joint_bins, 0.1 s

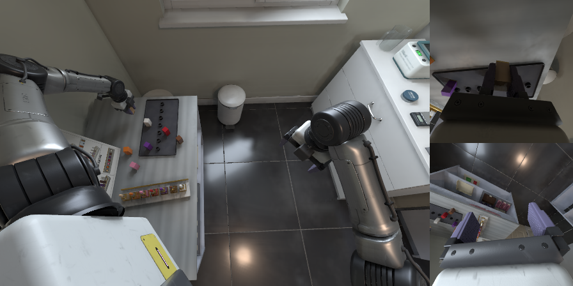R joints 63 8 -60 95 62 -115 73, 492 19 382, 0 0 -100, 0 -100 0, 94. L joints -30 81 -22 71 102 -38 -81, 204 723 90, 0 1 -100, 82 57 1, 24. Torso joints 520. Base. Camera 198 45 856, 26 30 -92, 76 -65 0

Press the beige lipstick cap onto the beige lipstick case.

127 128 128 128 128 128 128 255 127 149 102 146 157 152 125 43 129 128 128 128
